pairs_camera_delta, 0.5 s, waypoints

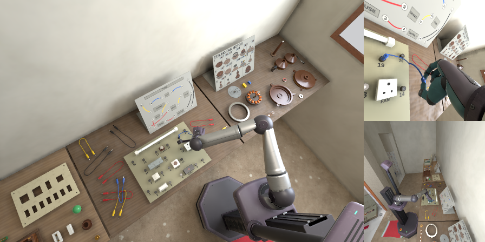R 105 103 1303, 19 40 90, 1 -92 40, 2, tips 18 33 107, 20 55 109, 6 45 63, -10 43 56, -22 42 51. Base. Camera 1323, 9 -40 -91

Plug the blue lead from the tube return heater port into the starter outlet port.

position x=-95 y=+16 z=-22 rotation rx=+0.8 ry=-30.5 rz=+18.0 grip=-2 thumb thumb_x=+0 thumb_y=+4 thumb_z=-2 index index_x=+0 index_y=-8 index_z=-5 middle middle_x=+0 middle_y=+0 middle_z=+0 ring ring_x=+0 ring_y=+0 ring_z=+0 little little_x=+0 little_y=+0 little_z=+0
